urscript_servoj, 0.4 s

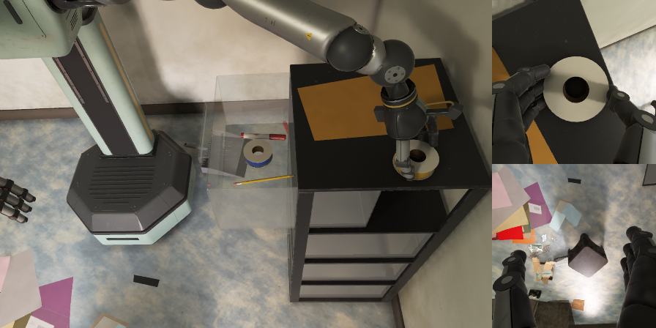R joints 121 -8 -116 71 -71 38 78, 554 78 937, 0 0 -100, 0 100 0, 126, tips 0 -75 145, 23 74 147, 0 74 147, -23 74 147. L joints -55 119 -8 33 -32 42 -120, 433 939 910, 17 40 -90, 89 -45 -3, 76, tips 0 50 145, 23 -38 146, 0 -44 147, -23 -41 147. Torso joints 609. Camera 897 646 1560, -57 -7 -82, -2 100 -8
servoj([2.1047, -0.1426, -2.0272, 1.2338, -1.2410, 0.6705, 1.3659]) # right
rq_move(0) # right
set_thumb([0.000, -0.075, 0.145]) # right
set_index([0.023, 0.074, 0.147]) # right
set_middle([0.000, 0.074, 0.147]) # right
set_ring([-0.023, 0.074, 0.147]) # right
servoj([-0.9623, 2.0847, -0.1461, 0.5684, -0.5620, 0.7332, -2.0884]) # left
rq_move(101) # left
set_thumb([0.000, 0.050, 0.145]) # left
set_index([0.023, -0.038, 0.146]) # left
set_middle([0.000, -0.044, 0.147]) # left
set_ring([-0.023, -0.041, 0.147]) # left
set_torso([0.609])

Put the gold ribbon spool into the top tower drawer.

servoj([2.1052, -0.1412, -2.0260, 1.2363, -1.2410, 0.6693, 1.3671]) # right
servoj([-0.6324, 2.1048, -0.2575, 0.7859, -0.7116, 0.6144, -2.2187]) # left
rq_move(132) # left
set_thumb([0.000, 0.039, 0.145]) # left
set_index([0.023, -0.034, 0.146]) # left
set_middle([0.000, -0.034, 0.146]) # left
set_ring([-0.023, -0.034, 0.146]) # left
